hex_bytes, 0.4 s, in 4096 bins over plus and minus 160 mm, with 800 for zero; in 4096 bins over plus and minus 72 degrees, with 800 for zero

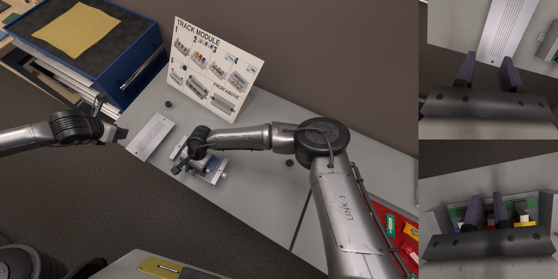R -70 658 127, -24 89 -40, -86 0 51, 19. L -333 547 245, 16 92 35, 92 0 -40, 41. Base. Head 14 69. Camera 711, 0 93 36, 100 0 0

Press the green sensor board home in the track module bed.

7C87FF86D800800800E5F800800800800800800919800800800800800
